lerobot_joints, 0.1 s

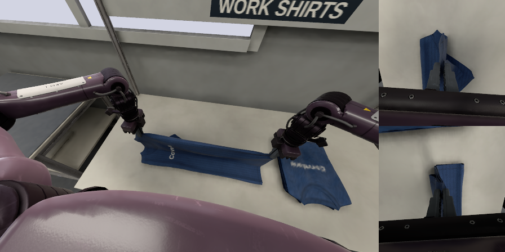R joints 96 65 -106 110 -81 0 44, 419 -307 189, -5 0 -100, -100 -1 5, 4. L joints 92 67 -102 110 -83 -1 43, 412 317 190, -5 0 -100, 100 0 -5, 6. Torso joints 819. Base. Head 11 54. Camera 127 14 720, 57 11 -81, 19 -98 0
{"right_j1.pos": 95.6, "right_j2.pos": 64.8, "right_j3.pos": -105.7, "right_j4.pos": 109.6, "right_j5.pos": -81.2, "right_j6.pos": 0.4, "right_j7.pos": 43.7, "right_grip.pos": 3, "left_j1.pos": 92.4, "left_j2.pos": 67.5, "left_j3.pos": -101.7, "left_j4.pos": 110.4, "left_j5.pos": -83.0, "left_j6.pos": -0.6, "left_j7.pos": 42.9, "left_grip.pos": 6, "t1.pos": 818.7, "forward.pos": 0.0, "left.pos": 0.0, "turn_left.pos": 0.0, "pan.pos": 11.0, "tilt.pos": 54.0}

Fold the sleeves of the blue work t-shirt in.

{"right_j1.pos": 110.0, "right_j2.pos": 65.6, "right_j3.pos": -119.9, "right_j4.pos": 114.8, "right_j5.pos": -78.5, "right_j6.pos": 5.3, "right_j7.pos": 46.4, "right_grip.pos": 1, "left_j1.pos": 110.4, "left_j2.pos": 68.5, "left_j3.pos": -119.9, "left_j4.pos": 116.1, "left_j5.pos": -79.3, "left_j6.pos": 4.2, "left_j7.pos": 46.0, "left_grip.pos": 6, "t1.pos": 819.9, "forward.pos": 0.0, "left.pos": 0.0, "turn_left.pos": 0.0, "pan.pos": 11.0, "tilt.pos": 53.9}
